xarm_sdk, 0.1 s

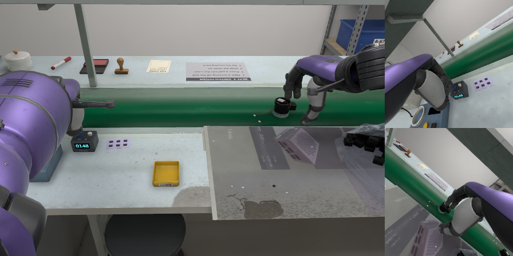R 565 -550 121, 25 -22 -94, 75 -57 33, 82, tips 26 28 218, 42 136 220, 11 136 220, -17 70 116, -37 69 104. L 1021 -18 74, 25 -14 -96, -84 46 -29, 0, tips 37 -77 140, 31 -84 218, 11 -76 131, -17 -70 116, -39 -68 104. Camera 226 309 626, 56 -60 -57, -72 -69 1
right.set_servo_cartesian([564.8, -550.4, 120.8, 160.9, 1.3, 52.4])
right.set_gripper_position(416)
right.move_thumb(26.0, 27.8, 217.7)
right.move_index(42.0, 136.1, 219.6)
right.move_middle(10.5, 136.4, 219.5)
right.move_ring(-17.1, 70.4, 115.9)
right.move_little(-37.0, 68.6, 104.2)
left.set_servo_cartesian([1021.0, -17.7, 73.8, -163.4, -0.1, -118.5])
left.set_gripper_position(0)
left.move_thumb(36.9, -77.2, 140.3)
left.move_index(30.5, -83.6, 217.7)
left.move_middle(11.2, -75.8, 130.6)
left.move_ring(-17.3, -70.2, 115.7)
left.move_little(-39.2, -68.0, 104.4)

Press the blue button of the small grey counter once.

right.set_servo_cartesian([564.7, -550.3, 121.0, 160.9, 1.3, 52.4])
right.set_gripper_position(415)
right.move_thumb(26.0, 28.1, 217.6)
right.move_index(42.0, 135.2, 219.6)
right.move_middle(10.5, 136.3, 219.5)
right.move_ring(-17.2, 70.6, 115.4)
right.move_little(-37.2, 69.0, 103.4)
left.set_servo_cartesian([1021.4, -17.2, 67.8, -163.3, -0.1, -118.5])
left.move_thumb(36.9, -77.1, 140.0)
left.move_index(30.4, -82.9, 217.4)
left.move_middle(11.2, -75.8, 130.5)
left.move_ring(-17.3, -70.2, 115.8)
left.move_little(-38.9, -67.3, 105.0)
